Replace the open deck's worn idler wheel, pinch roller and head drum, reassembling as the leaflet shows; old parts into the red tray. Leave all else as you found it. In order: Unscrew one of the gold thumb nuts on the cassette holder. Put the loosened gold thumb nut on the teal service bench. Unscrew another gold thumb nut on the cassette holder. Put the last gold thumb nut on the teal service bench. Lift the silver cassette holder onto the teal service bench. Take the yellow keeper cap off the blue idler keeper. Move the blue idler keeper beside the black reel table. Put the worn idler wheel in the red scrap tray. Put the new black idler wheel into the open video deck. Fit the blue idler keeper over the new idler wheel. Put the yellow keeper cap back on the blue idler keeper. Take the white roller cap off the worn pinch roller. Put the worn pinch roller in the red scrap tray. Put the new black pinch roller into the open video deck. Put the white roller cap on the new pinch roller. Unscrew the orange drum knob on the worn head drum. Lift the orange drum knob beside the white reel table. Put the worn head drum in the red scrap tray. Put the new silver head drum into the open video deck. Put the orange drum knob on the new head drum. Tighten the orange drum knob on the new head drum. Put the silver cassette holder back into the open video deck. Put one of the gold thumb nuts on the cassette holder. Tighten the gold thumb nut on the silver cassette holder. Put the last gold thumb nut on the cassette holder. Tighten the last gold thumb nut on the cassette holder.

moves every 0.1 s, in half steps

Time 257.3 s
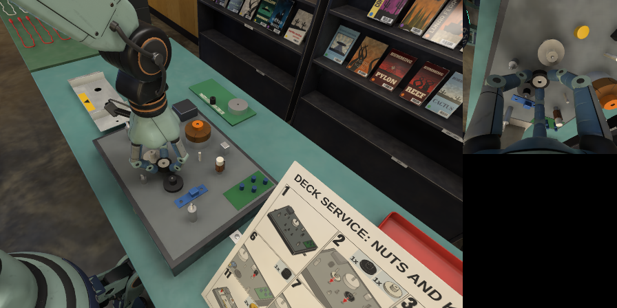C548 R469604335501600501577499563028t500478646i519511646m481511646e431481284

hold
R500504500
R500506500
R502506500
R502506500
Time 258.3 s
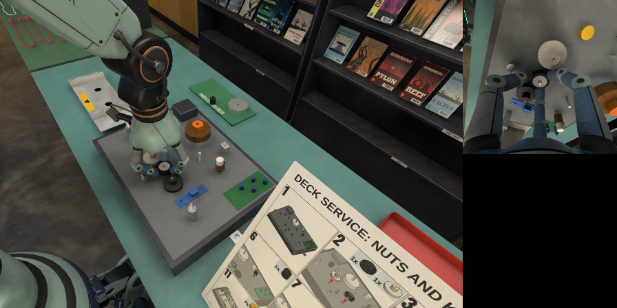C548 R469606335501600501577499563028t500478646i519511646m481511646e432481286

R502506500
R500506500
R500504500
R500500500
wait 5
R502500500t500503499i495497498m505497498
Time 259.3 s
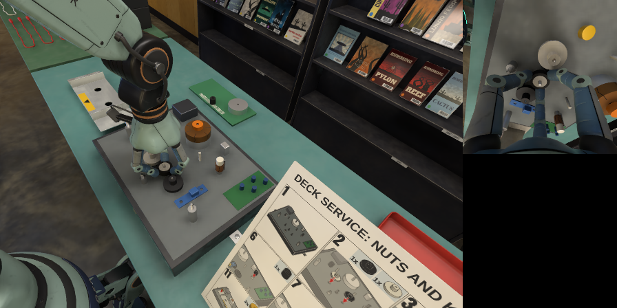C548 R469607335501600501577499563028t500478646i519511646m481511646e432481286

R504502502t500501500i499500500m501500500
Rt500498500i501501500m498501500
Rt500497500i503502500m497502500
Ri502502500
hold
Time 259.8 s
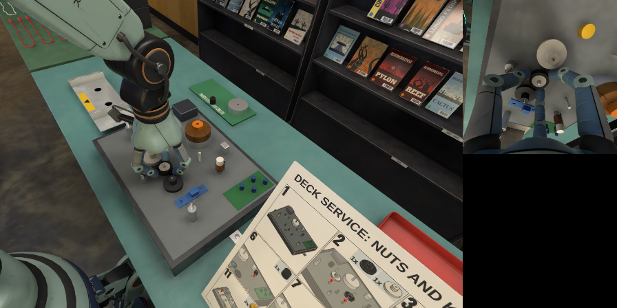C548 R470607335501600501577499563035t500474646i522513646m478513646e433482286

hold
hold
R500492500
R500482500
R500474500m499501500
R498472500m499500500
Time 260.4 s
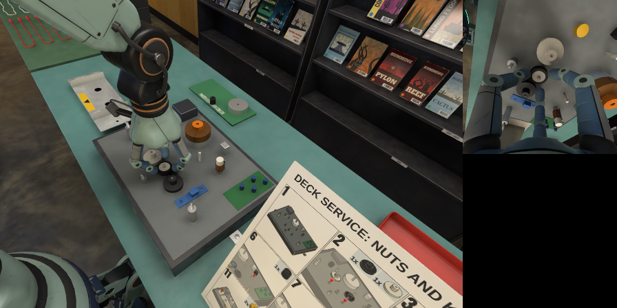C548 R470603335501600501577498563036t500474646i522513646m478513646e431481284

R498476500498500500500t500504499i495497499m504498499
R502480500t500504500i497499500m503498500
R506476496t500502499i497498499m502499499
R511470489t500503501i498499501m502499501
R526476476t500501500i498499500m502499500
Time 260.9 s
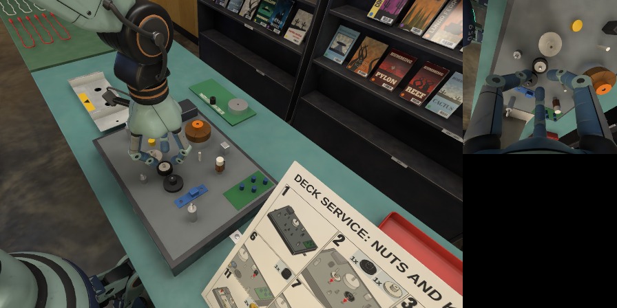C548 R472596333501600501577499563028t500478646i519511646m481511646e428480280

R542488463t500504499i494497498m505497499
R547496459t500501500i499499500m500499500
R547498457t500503499i496498499m503498499
R545504459t500501501i501500501m500500501
R540512463t500501499i498499499m503499499
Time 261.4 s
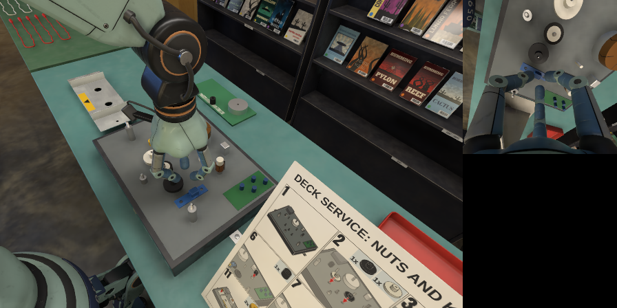C548 R484596322500600501577499563021t500481646i515509646m484509646e427480281

R528524474t500500501i502501501m500500501
R515530487t500502499i497498499m502499499
R504526496t500505498i494496497m506497497
R500516500t500501500i499499500m501499500
R500506500t500502500i497499499m503498499
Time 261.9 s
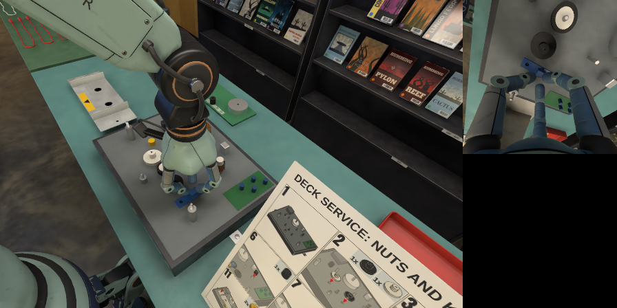C548 R487601319501600500577499563014t500484645i512507644m487507644e431481284

Rt500497502i505503503m496502503
hold
hold
Rt500498500i503502500m497502500
R498504502i502501500m498501500
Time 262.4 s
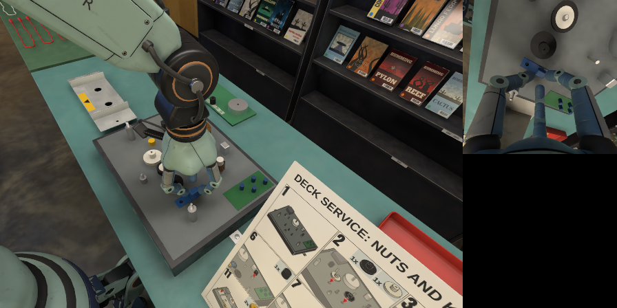C548 R487601319501600500577499563022t500481646i516510646m483509646e431481285

R498506504t500499500
R498508504
R498508504
R500508502
R500510500
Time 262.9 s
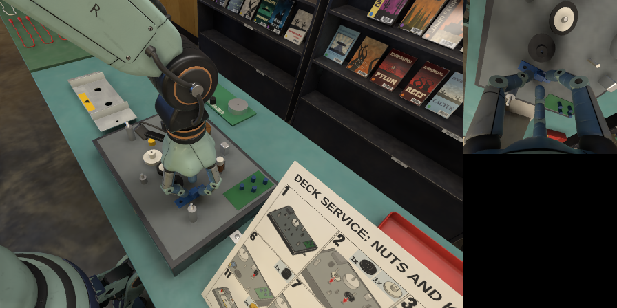C548 R487604320501600500577499563024t500480646i517510646m483510646e433481286

R500510500
R500510500
R500508500
R500506500
R500504500
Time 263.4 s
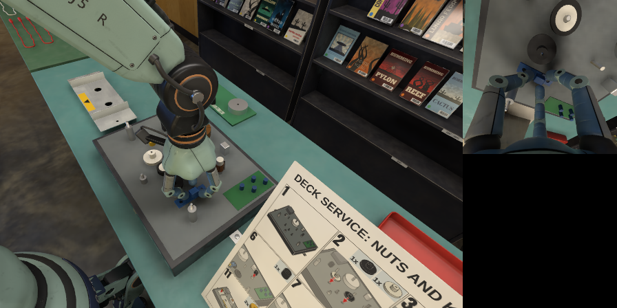C548 R487606320501600500577499563024t500480646i517510646m483510646e434482287

R500504500
R500506500
R500506500
R500504500
R500500500
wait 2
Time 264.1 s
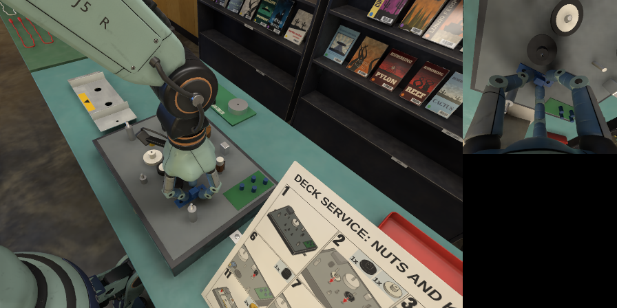C548 R487607320501600500577499563024t500480646i517510646m483510646e435482287

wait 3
Rt500501500i498499499m502499499
Rt500505498i493496497m507496497
Rt500507497i490494495m510494495
Rt500506497i492495496
Rt500503499i495498498m505498498
Rt500504499i494497498m506497498
hold
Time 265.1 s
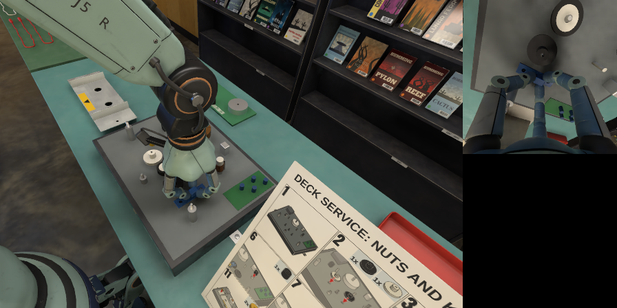C548 R487607320501600500577499563014t500484645i513507645m487507645e435482287

hold
Rt500504498i494497497
hold
hold
Rm507497497
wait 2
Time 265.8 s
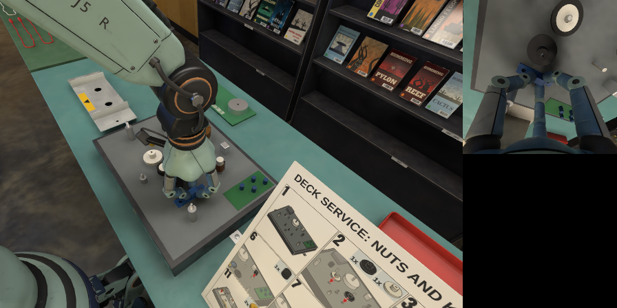C548 R487607320501600500577499563014t500484645i513507645m487507645e435482287

R500496500
R500492500
R500490500
R500492500
R500494500
